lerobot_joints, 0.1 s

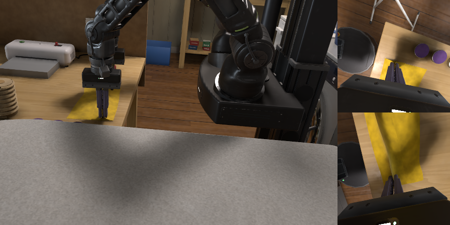R joints -11 48 15 94 -38 53 -47, 510 -1 20, 0 0 -100, 99 11 0, 5. L joints 6 31 7 111 -35 45 -58, 487 205 19, 0 1 -100, 99 10 0, 2. Torso joints 486. Camera 274 1064 509, 0 -88 -48, -100 -5 7
{"right_j1.pos": -11.3, "right_j2.pos": 48.4, "right_j3.pos": 14.9, "right_j4.pos": 94.4, "right_j5.pos": -37.9, "right_j6.pos": 53.2, "right_j7.pos": -46.9, "right_grip.pos": 5, "left_j1.pos": 5.8, "left_j2.pos": 30.5, "left_j3.pos": 6.7, "left_j4.pos": 110.7, "left_j5.pos": -35.2, "left_j6.pos": 44.7, "left_j7.pos": -57.5, "left_grip.pos": 2, "t1.pos": 485.7}

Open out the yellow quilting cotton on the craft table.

{"right_j1.pos": -11.3, "right_j2.pos": 48.4, "right_j3.pos": 14.9, "right_j4.pos": 94.4, "right_j5.pos": -37.9, "right_j6.pos": 53.1, "right_j7.pos": -46.9, "right_grip.pos": 0, "left_j1.pos": 5.8, "left_j2.pos": 30.5, "left_j3.pos": 6.7, "left_j4.pos": 110.7, "left_j5.pos": -35.2, "left_j6.pos": 44.7, "left_j7.pos": -57.5, "left_grip.pos": 6, "t1.pos": 485.7}
